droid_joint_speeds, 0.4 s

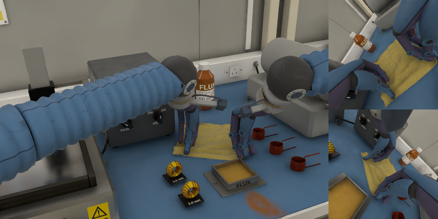R joints 105 43 -101 115 -122 69 -102, 720 -105 16, -5 6 -100, 100 5 -5, 0, tips 15 39 143, 23 47 143, 7 44 143, -10 42 138. L joints 96 30 -90 96 66 -62 37, 814 2 15, -2 6 -100, -84 55 5, 28, tips 14 -19 144, 23 -60 141, 6 -63 141, -10 -61 137. Torso joints 230. Camera 144 291 463, 86 -29 -43, -35 -94 -5

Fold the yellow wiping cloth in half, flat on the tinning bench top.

[0.00, 0.00, 0.00, 0.00, 0.00, 0.00, 0.00, 1.00, 0.000, 0.000, 0.000, 0.000, 0.000, 0.000, 0.000, 0.000, 0.000, 0.000, 0.000, 0.000, 0.00, -0.01, 0.00, -0.01, 0.01, 0.00, -0.01, 0.78, 0.000, 0.018, -0.002, 0.000, 0.002, 0.004, 0.000, 0.008, 0.003, 0.000, 0.008, 0.000, 0.000]
